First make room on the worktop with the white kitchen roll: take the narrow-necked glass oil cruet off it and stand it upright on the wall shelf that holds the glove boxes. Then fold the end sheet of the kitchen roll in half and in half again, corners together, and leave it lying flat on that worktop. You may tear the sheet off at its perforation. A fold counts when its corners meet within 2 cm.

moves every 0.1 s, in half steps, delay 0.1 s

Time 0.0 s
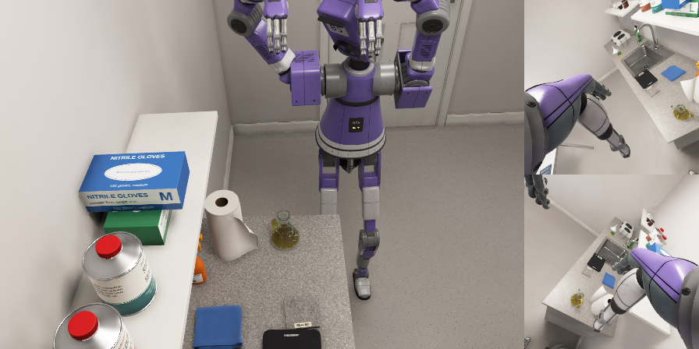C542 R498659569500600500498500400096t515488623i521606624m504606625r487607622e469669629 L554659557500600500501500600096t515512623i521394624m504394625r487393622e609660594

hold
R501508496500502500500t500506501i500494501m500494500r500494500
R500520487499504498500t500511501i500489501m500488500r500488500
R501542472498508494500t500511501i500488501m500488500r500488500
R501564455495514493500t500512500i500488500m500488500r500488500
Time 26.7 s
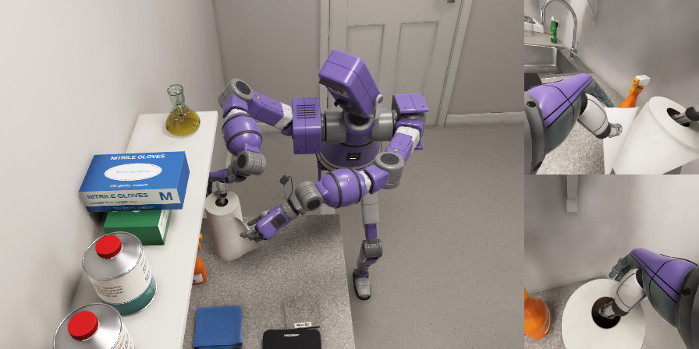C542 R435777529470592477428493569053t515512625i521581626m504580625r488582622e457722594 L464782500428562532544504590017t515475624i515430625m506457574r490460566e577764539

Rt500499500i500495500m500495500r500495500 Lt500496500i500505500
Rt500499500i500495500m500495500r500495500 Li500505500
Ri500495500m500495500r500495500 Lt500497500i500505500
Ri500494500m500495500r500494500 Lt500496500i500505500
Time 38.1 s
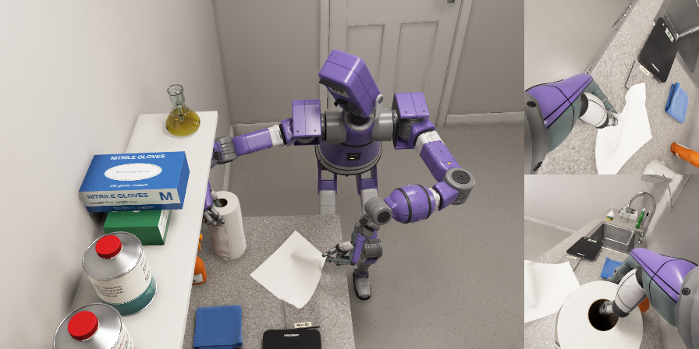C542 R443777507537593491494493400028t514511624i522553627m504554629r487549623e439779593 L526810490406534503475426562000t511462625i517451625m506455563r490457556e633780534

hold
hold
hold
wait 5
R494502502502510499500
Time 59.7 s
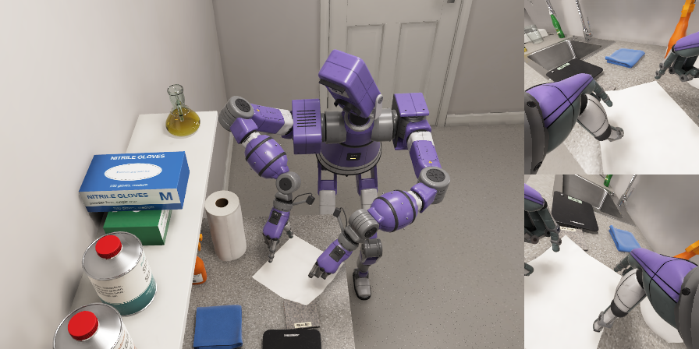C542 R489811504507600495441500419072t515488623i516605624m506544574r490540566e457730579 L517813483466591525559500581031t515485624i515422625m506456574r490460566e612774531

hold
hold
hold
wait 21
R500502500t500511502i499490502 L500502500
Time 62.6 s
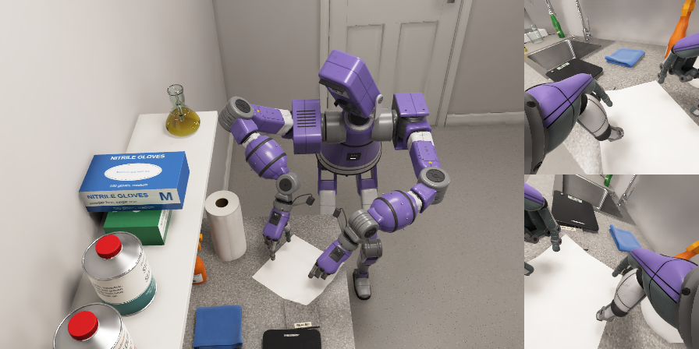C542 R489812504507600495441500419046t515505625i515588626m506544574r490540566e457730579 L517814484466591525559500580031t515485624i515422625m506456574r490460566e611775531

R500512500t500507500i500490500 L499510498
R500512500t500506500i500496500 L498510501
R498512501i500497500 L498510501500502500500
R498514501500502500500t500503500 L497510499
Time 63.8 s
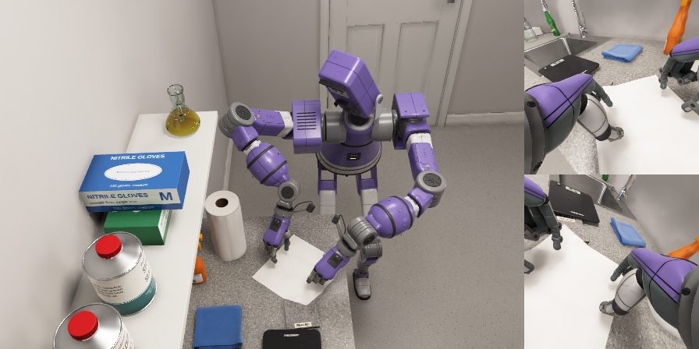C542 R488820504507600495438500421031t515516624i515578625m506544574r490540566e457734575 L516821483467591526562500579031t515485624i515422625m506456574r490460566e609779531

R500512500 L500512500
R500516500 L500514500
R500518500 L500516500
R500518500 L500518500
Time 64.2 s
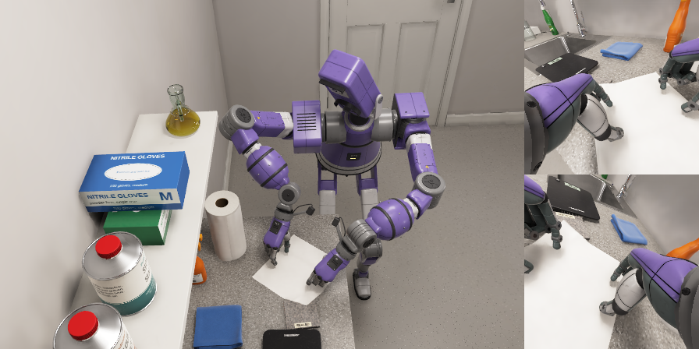C542 R488824504506600495438500421031t515516624i515578625m506544574r490540566e458735573 L516823483467591526562500579031t515485624i515422625m506456574r490460566e609781531

R500516500 L500518500
R500514500 L500514500
R500508500 L500508500
hold
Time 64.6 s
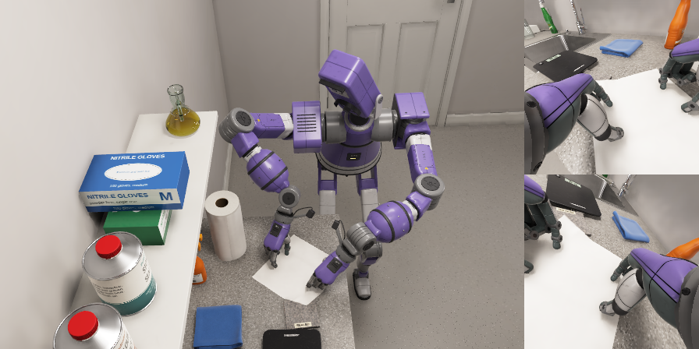C542 R488826504507600495438500421031t515516624i515578625m506544574r490540566e458736572 L516826483467591526562500579031t515484624i515422625m506456574r490460566e609782532

hold
Rt500503500i500497500 Lt500497500i500503500
Rt500506500i500495500 Lt500495500i500505500
hold
Ri500495500 Lt500495500i500505500
Rt500504500i500496500 L499504498t499496500i500505500
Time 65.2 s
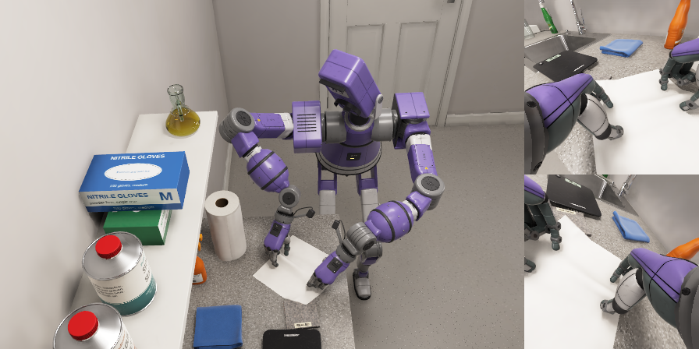C542 R489826504507600495438500421024t515520624i515574625m506544574r490540566e458736572 L516826483467591526562500579025t516481624i515426626m506456574r490460566e609782532

Rt500504500i500496500 Lt499496500i500506500
Rt500504500i500496500 Lt499496500i500506500
Rt500504500i500496500 Lt499495500i500506500
Rt500504500i500496500 Lt499495500i500506500
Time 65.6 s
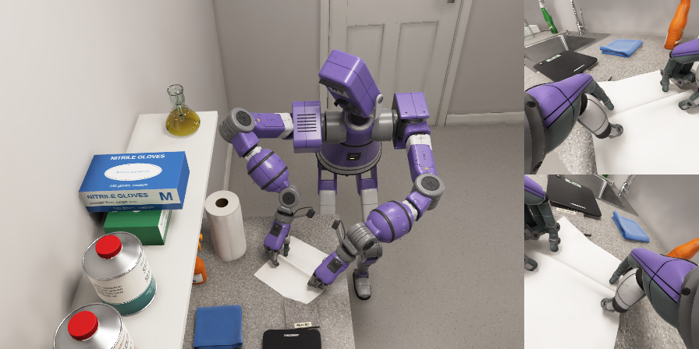C542 R489826504507600495438500421019t515523624i515569625m506544574r490540566e458736572 L516826483467591526562500579020t516478625i515432626m507456574r490460566e609782532

Rt500504500i500496500 Lt499494500i500506500
Rt500505500i500496500 Lt499494500i500507500
Rt500505500i500496500 Lt499494500i500507500
Rt500505500i500495500 Lt499493499i501507499
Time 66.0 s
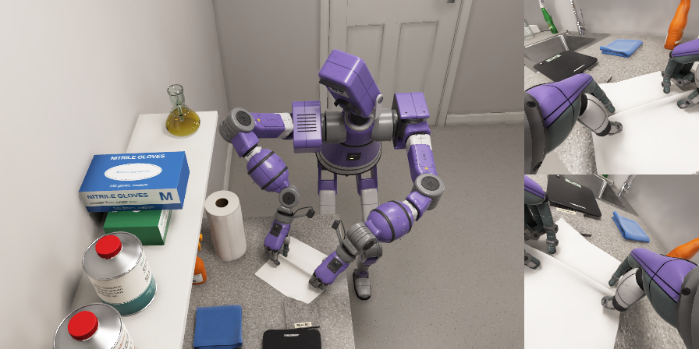C542 R489826504507600495438500421012t515527625i516565625m506544574r490540566e458736572 L516826483467591526562500579011t516473625i515439626m507456574r490460566e609782532

Rt500505500i500495500 Lt499493499i501508499
Rt500505500i500495500 Lt499493499i501507499
Rt500505500i501495500
Rt500505500i501495500 Lt499495500i501504500
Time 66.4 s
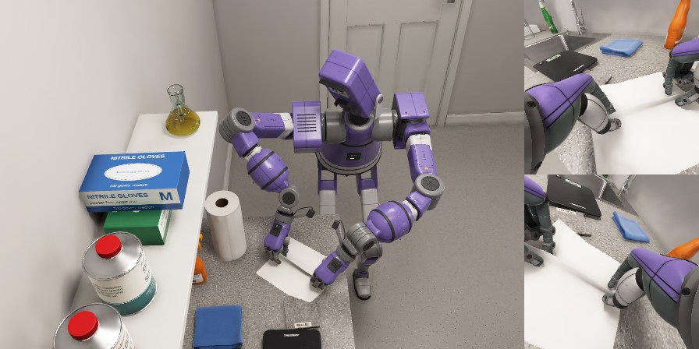C542 R489826504507600495438500421005t515532625i516559626m506544574r490540566e458736572 L516826483467591526562500579001t517467624i516447625m506456574r490460566e609782532

Rt500505500i501495500 Lt498495500i500503500
Rt499506500i500495500 Lt498495500i500504499
Rt499506500i500495500 Lt498493500i500504499
Rt499506499i500495499 Lt499493499
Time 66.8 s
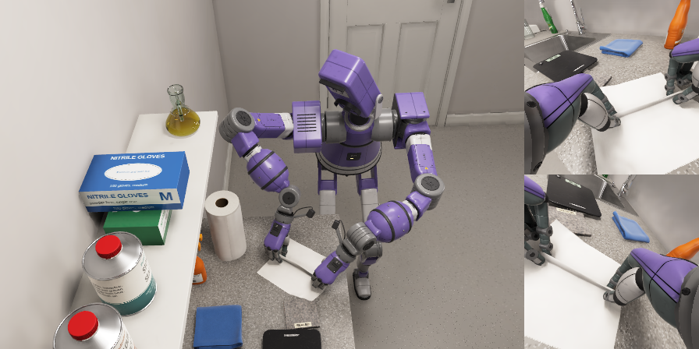C542 R489826504507600495438500421000t515537625i516554626m506544574r490540566e458736572 L516826483467591526562500578000t516465625i517450625m506456574r490460566e609782532

Rt500507500i501494499 Lt499491499
Ri501494498 Lt499490499
Rt500507498i501493498m500500499 Li501504499
Rt501513495i502488496m500500497r500500497 Lt499492498i501503499
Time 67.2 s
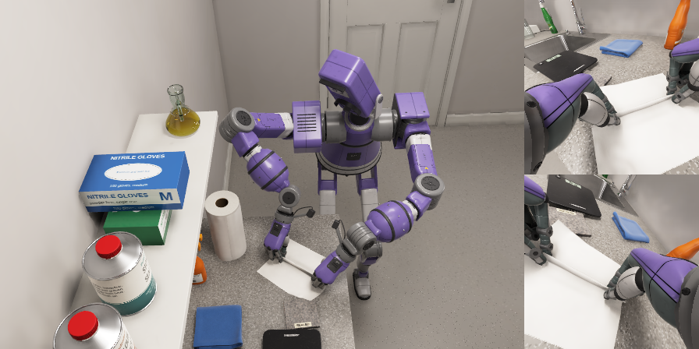C542 R489826504507600495438500421000t515539626i516553626m506544574r490540566e458736572 L516826483467591526562500578000t516462627i516448626m506456574r490460566e609782532

Rt501515494i502486495 Lt499488496i501509497m500500499r500500499
R498506501t501515495m500500497r500500497 Lt500483495i502514495m500500497r500500497
Rm500500497r500500497 Lt499482494
Rm500500497r500500497 Lt500482494m500500497r500500497
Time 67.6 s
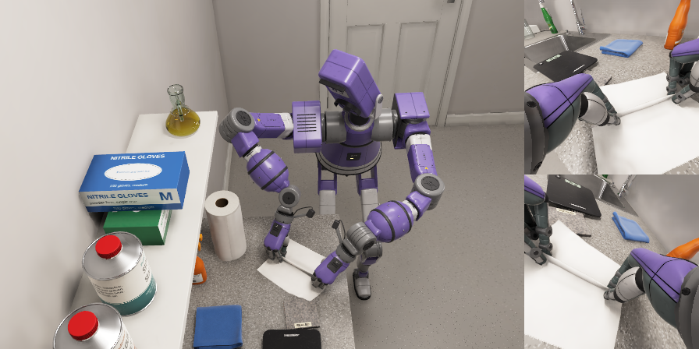C542 R489826504507600495438500421000t515538626i516552626m506544570r490540562e457736572 L516826483467591526562500579000t516462626i517449626m507456572r490460563e609782532

Rm500500497r500500497 Lm500500497r500500497
Rm500500497r500500497 Lm500500497
Rm500500497 Lm500500497r500500497
Rm500500497r500501497 Lm500500497r500499497
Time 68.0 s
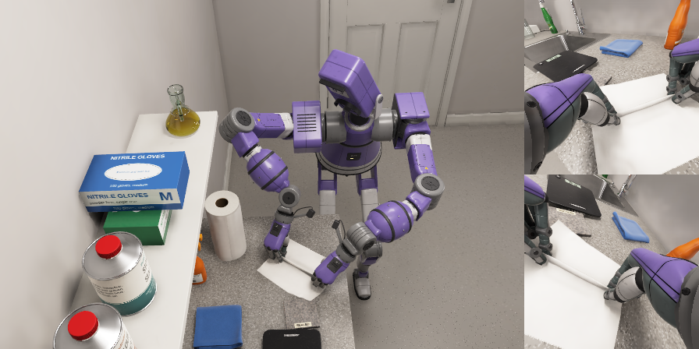C542 R489826504507600495438500421000t515538626i516552626m506544567r490540559e457736572 L516826483467591526562500579000t516463626i517449625m507456568r490459560e609782532

Rm500500497 Lm500500497
Lm500500497r500499498
Rm500501498r500501499 Lm500500497r500499498
R498504501r500502499 L499504498
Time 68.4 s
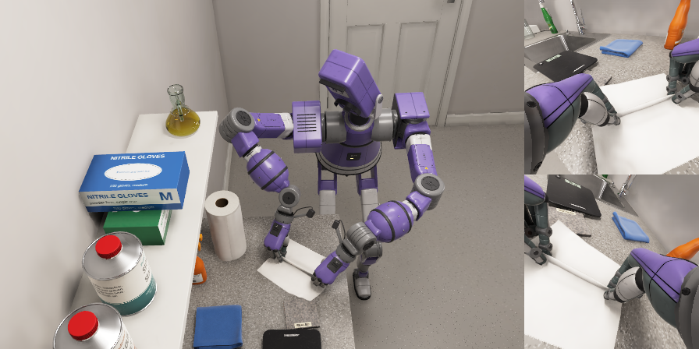C542 R489826504507600495438500421000t515538626i516552626m506544564r490542556e457736572 L516826483467591526562500579000t516463626i517449625m507456565r490458557e609782532

R498496501 L499496498m500499498r500499499
R498482501 L499482498r500499499
R500460500 L500458500t500483495i502512496e503470497
R500440500 L503438501t499487496i501508497m500500501r500500501
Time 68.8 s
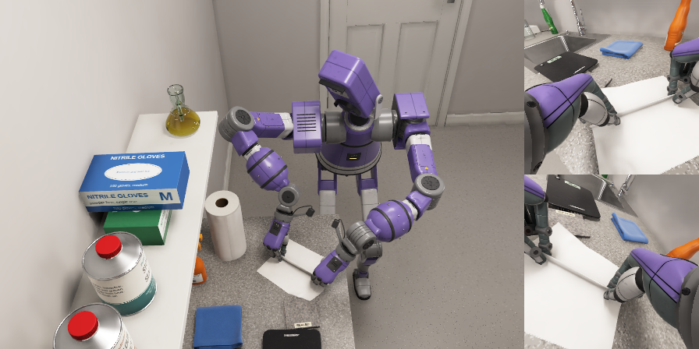C542 R488822504507600495438500421000t515538626i516552626m506545563r490543556e457734574 L515822483467591526562500579000t516463626i517449625m507455563r490457556e609780531

R504426499498498501500e505464532 L507424502498498501500t499488497m500501502r500501502
R505422496497494503500 L511422502496494501500i501507498m500501503r500501503
R512426492492488507500 L520426503491490505500m500501503
R517432488488484508500 L527434503488484508500m500500503r500501502
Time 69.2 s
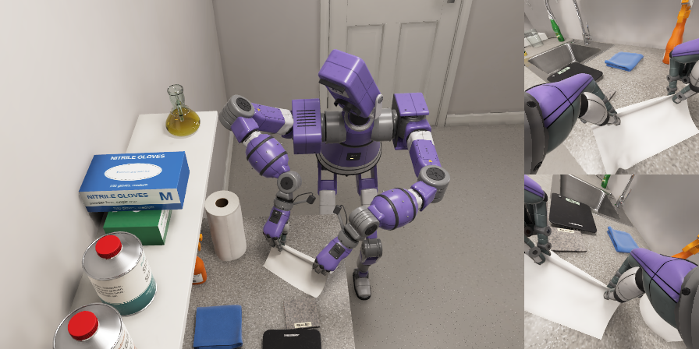C542 R490806503505600492442496419000t515538626i516552626m506545563r490543556e458728581 L518806483464591521558504581000t516462627i517449626m507456566r490458558e614771531

R520450484483480511500 L533450503483480511500
R520468480477478513500 L535468502477478513500e567476510
R522482477473478514500 L535482502473478514500e564488511
R521488475471478513500 L534488500471478515500
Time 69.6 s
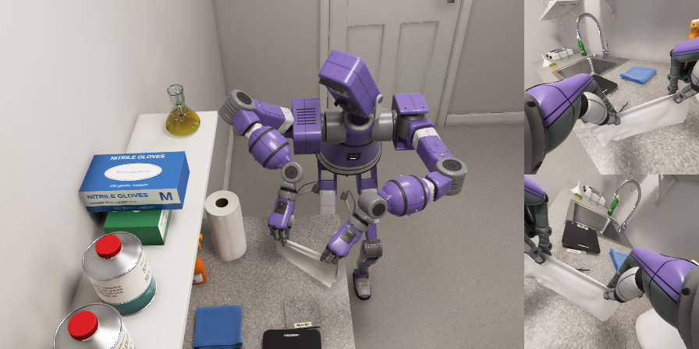C542 R494798498498597477456478413000t515538626i516552626m506545563r490543556e458726583 L524798483455589500544522587000t516462627i517449626m507456567r490459560e627766533

R520492474469480513500 L533494499469480513500
R520498474466480512500 L531498497468480511500t499487496i501508497
R520502474465480510500 L528498494466482512500t500486496i502510497
R518502474464482511500 L526502495465482510500t499487496i501508497
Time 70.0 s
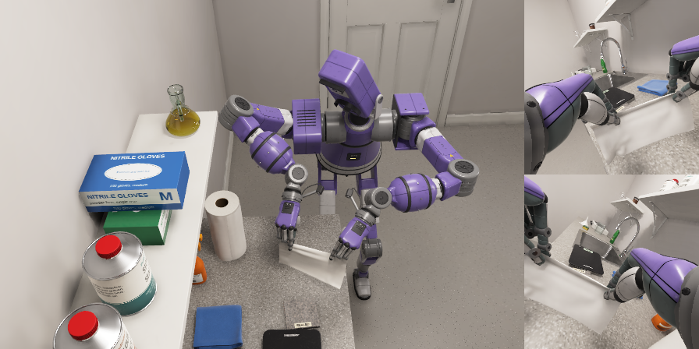C542 R498796492495589454472454415000t515538626i516552626m506545563r490543556e456732579 L531796482448581473529546584000t516463627i517449625m507456567r490459560e636774535

R518504474463482509500 L523504494464482511500t499486496i501509497m500500499
R518504472463482509500 L523502494464482511500t500485496i502511496r500499499e508560510
R514504474464484507500 L523504492465482508500t500485495i502513495m500500498r500499498e506554511
R514504474463484505500 L521506493463484505500t500484495i502513495m500500497e500554511
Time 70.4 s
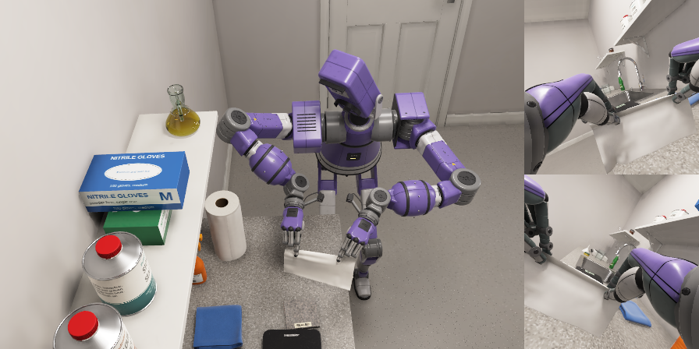C542 R502796486496573432486432428000t515538626i517552626m506545563r490543556e454740574 L536796480448567447515568572000t516461626i516448626m507456566r490458559e639786537

R514506474462484505500 L518506491461484503500t500483495i503515495r500499498e498556511
R514506474461486503500 L517506489461484503500m500499498r500499498e494554513
R512506474463486503500 L516508490463486505500e492550513
R513506476465486504500 L514508491465488504500t499481494i501515494m500499499e491542512
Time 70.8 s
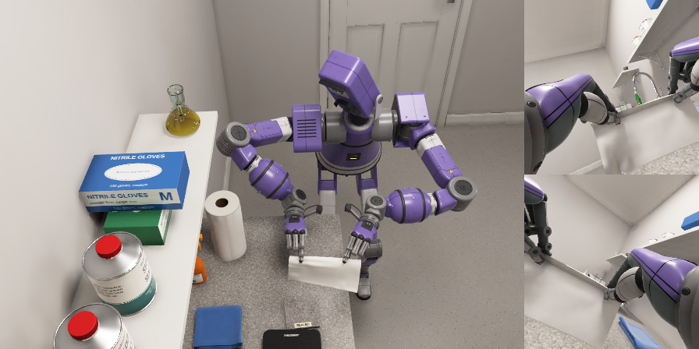C542 R505797480503552415494415448000t515538626i517551626m506545563r490543556e454750567 L540796477453549426506585552000t517462627i519449626m507455563r490457556e638797540

R510506481474490503500 L511506494474490503500
R507502489484494502500 L507504495484494502500t499482495i499513495
R502500495 Lt498485496i497509497
Lt499486496i498508497m500501502r500501502
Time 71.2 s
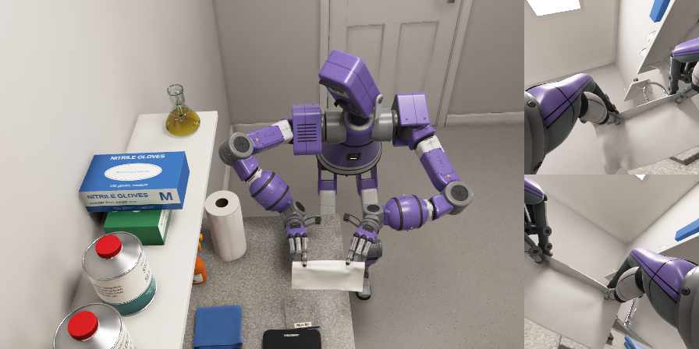C542 R507797477507541409498409459000t515538626i517551626m506545563r490543556e456754563 L541797476456537418502591541000t515462627i518449626m507455563r490457556e637801541

Lm500501503r500501503
L500500500m500501504r500501503
hold
hold
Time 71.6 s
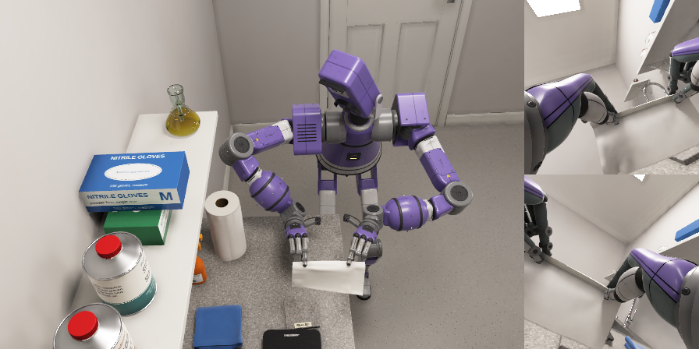C542 R507797477507541409498409459000t515538626i517551626m506545563r490543556e456754563 L541797476456537418502591541000t514461626i517448626m507456567r490458559e637801541

hold
Lr500501501
hold
hold
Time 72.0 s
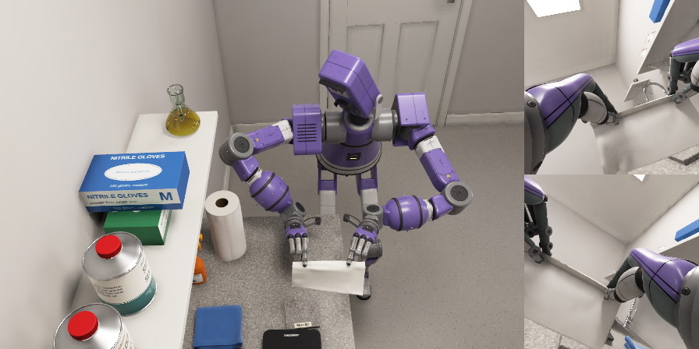C542 R507797477506541409498409459000t515538626i517551626m506545563r490543556e456754563 L541797476456537418502591541000t514461626i517448626m507456567r490459560e637801541

hold
hold
hold
hold
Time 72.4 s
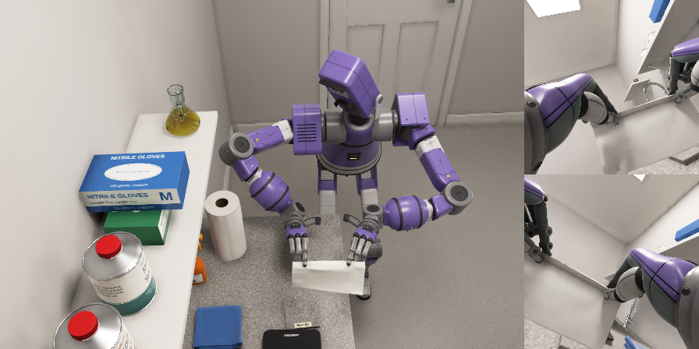C542 R507797477506541409498409459000t515538626i517551626m506545563r490543556e456754563 L541797476456537418502591541000t514461626i517448626m507456567r490459560e637801541

hold
hold
hold
hold
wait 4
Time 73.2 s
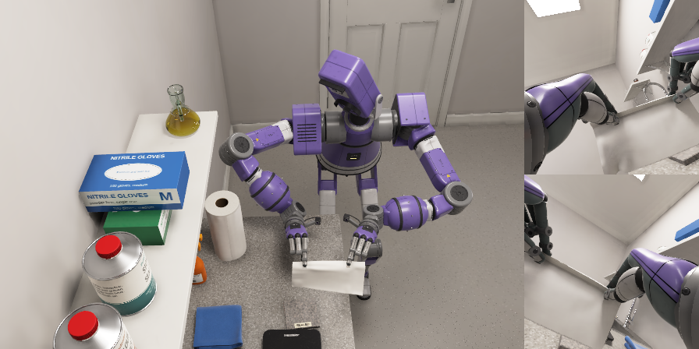C542 R507797477506541409498409459000t515538626i517551626m506545563r490543556e456754563 L541797476456537418502591541000t514461626i517448626m507456567r490459560e637801541

hold
hold
hold
hold
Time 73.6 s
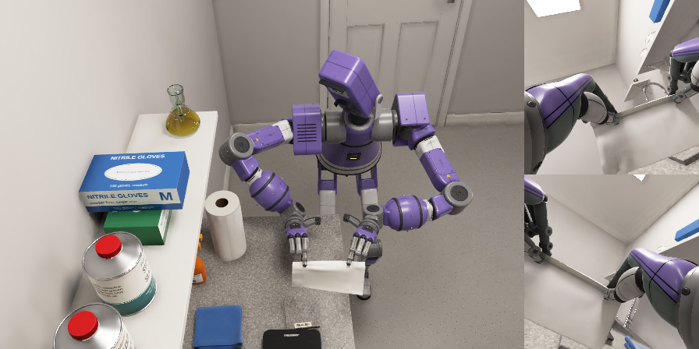C542 R507797477506541409498409459000t515538626i517551626m506545563r490543556e456754563 L541797476456538418502591541000t514461626i517448626m507456567r490459560e637801541

hold
hold
hold
hold
hold
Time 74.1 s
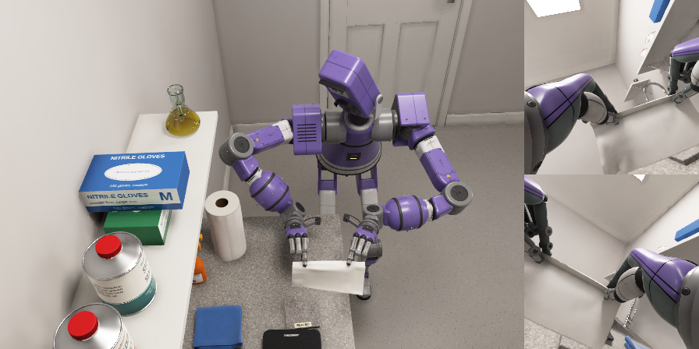C542 R507797477506541409498409459000t515538626i517551626m506545563r490543556e456754563 L541797476456537418502591541000t514461626i517448626m507456567r490459560e637801541

hold
hold
hold
hold
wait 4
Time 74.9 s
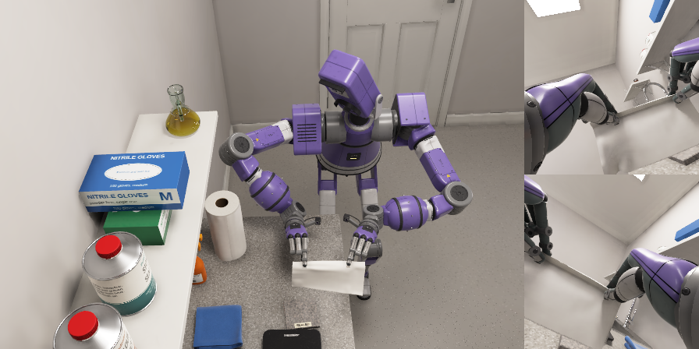C542 R507797477506541409498409459000t515538626i517551626m506545563r490543556e456754563 L541797476456537418502591541000t514461626i517448626m507456567r490459560e637801541

hold
hold
hold
hold
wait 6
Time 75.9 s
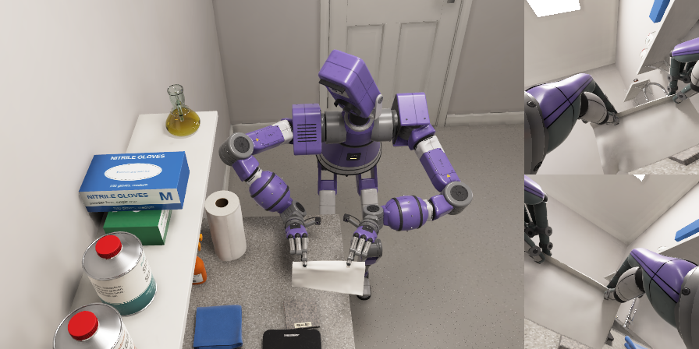C542 R507797477506541409498409459000t515538626i517551626m506545563r490543556e456754563 L541797476456537418502591541000t514461626i517448626m507456567r490459560e637801541

hold
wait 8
R500502500 L500502500
R501514502 L501514502
R500528506 L502526506
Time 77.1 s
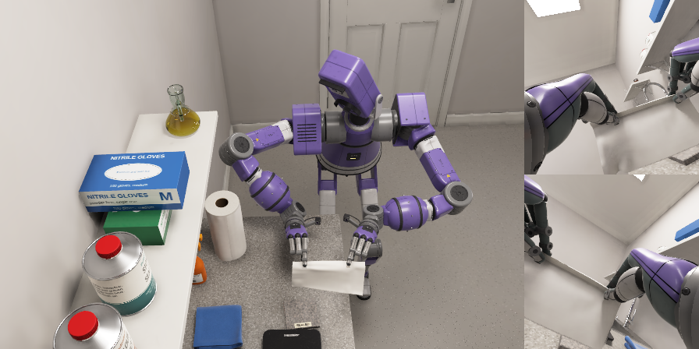C542 R507797477506541409498409459000t515538626i517551626m506545563r490543556e456755563 L541797476456537418502591541000t514461626i517448626m507456567r490459560e637802541

R500538517502500499500 L502536516502498499500
R500540530506500498500e496512499 L500542530506498500500
R500536547511500500500e491504510 L500538547511500500500
R501530555515500501500 L503532554515500499500
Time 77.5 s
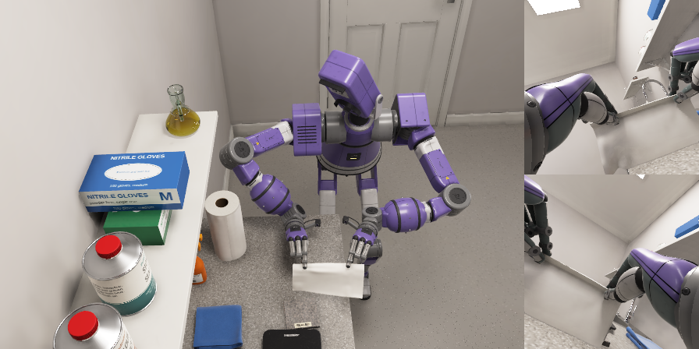C542 R507805481507543410498410457000t515538626i517551626m506545563r490543556e455757563 L541805481457540419502590543000t514461626i517448626m507456567r490459560e638806544

R501532557519500500500 L501532557519500500500e510512509
R500536553521500499500 L502534552521500499500e506508506
R500542549525500499500 L501542551525500499500e505512509
R502544546525500499500 L502546546525500499500e501516510
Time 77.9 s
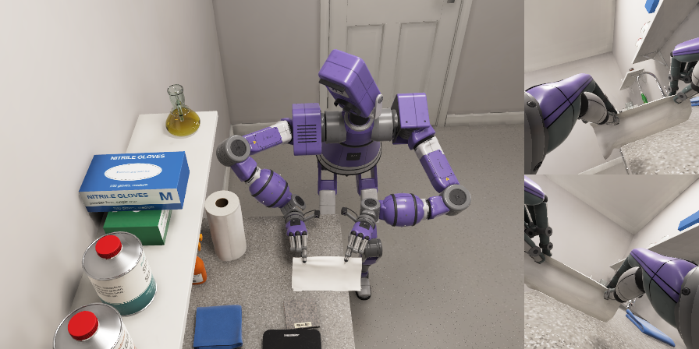C542 R507813494507555417498417444000t515538626i517551626m506545563r490543556e451758568 L542813493457551426502583556000t515461626i517448626m507456567r490459560e639809546

R501542538523500500500 L501542538523500500500
R501542532522498501500 L501540532523500498500
R499530522516500498500 L500532523516500498500
R501520515510500499500 L501520515510500499500
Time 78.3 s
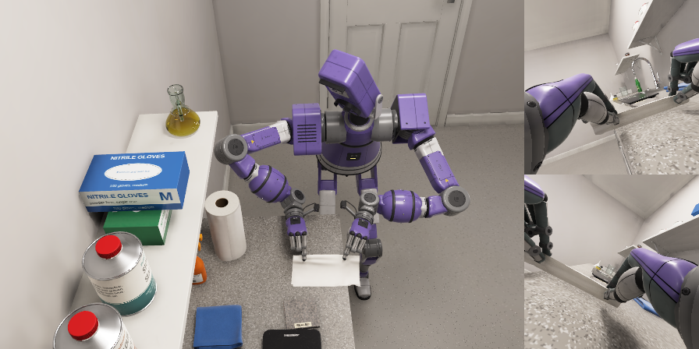C542 R507822501507568427498427432000t515538626i517552626m506545563r490543556e450759570 L542822501457563435503573569000t514461626i517448626m507456567r490459560e639813548

R500510506 L500510506
hold
hold
L500500500
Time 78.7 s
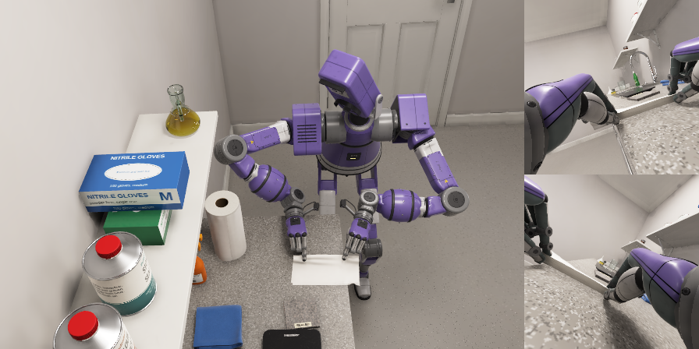C542 R507824503507570429497429430000t515538626i517552626m506545563r490543556e450759570 L542824502457565437503571571000t514461626i517448626m507456567r490459560e639813548

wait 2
Ri502488496 Lm500500501
Rt501509497i501494498m500500502r500499502 Lt501493498i500504498m500501502r500500501
Rt500498498i499506500m500499506r500497506 Lt501504499i499494500m500501505r500501504
Rt500491499i498514500m500497509r500499507 Lt500511498i498487499m500500506r500501505
Rt500490499i498517500m500499508r500500507 Lt500513498i498487499r500500505
Rm500500506r500499505 Lt500510499
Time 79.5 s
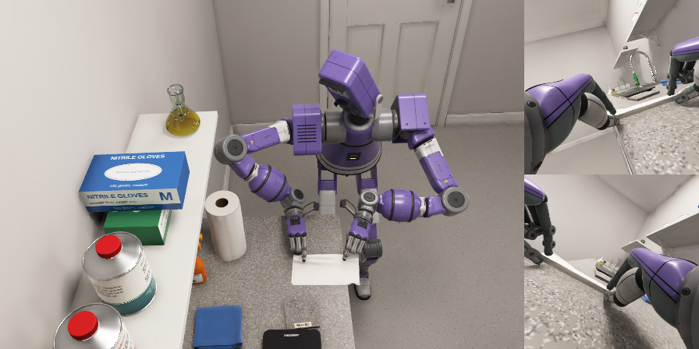C542 R507824503507570429497429430005t515531624i515561626m506542571r490542563e450759570 L542824502457565437503571571007t515468625i515437625m507456574r490460565e639813548

Ri500506499m500500502 Lr500500501
Rt500496500i500501500m500501501 Li500499501
Rt500496500 Lt500503501
Rt500495500 L500500500
R500500500t500495501 L500498500t500503501
R500498500 Lt500504501
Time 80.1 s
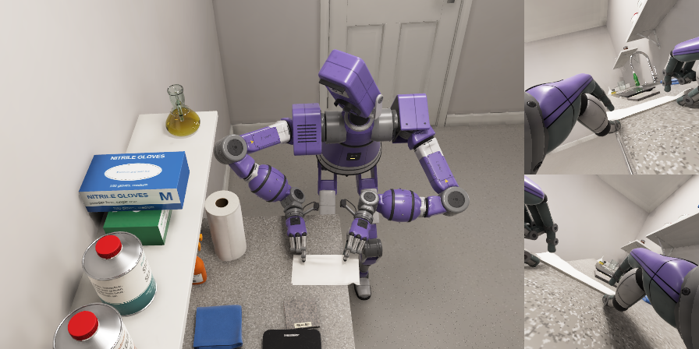C542 R507824503507570429497429430012t515529623i515567625m506544574r490540566e450759570 L542824502457565437503571571012t515471624i515433626m507456574r490460566e639813548

Rt500495502
R500498500 L500498500
R499498503 L498498501
R498496505 L500496506
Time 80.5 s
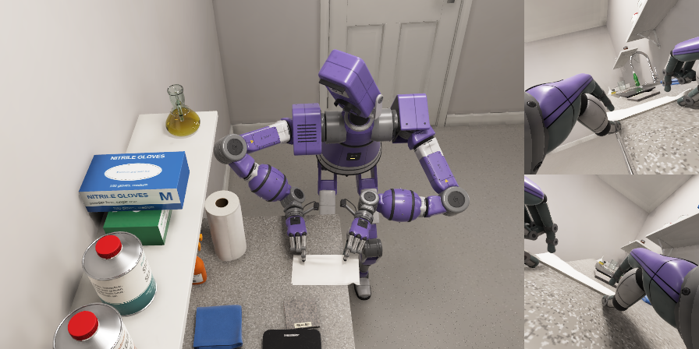C542 R507823503507570429497429430013t515527625i515567625m506544574r490540566e449759570 L542823502457565437503571571013t515473625i515433626m507456574r490460566e639813548

R497494510502500499500t499496500e495492510 L503492514500502500500
R498488511508498497500t499497500e491482522 L511488519498506501500t500500499
R500480511512496492500i500502500e484476538 L519482519496514501500t500500499i500499499
R501474504518494485500t500495500i500508500 L527478511494524500500t500505500i500493500
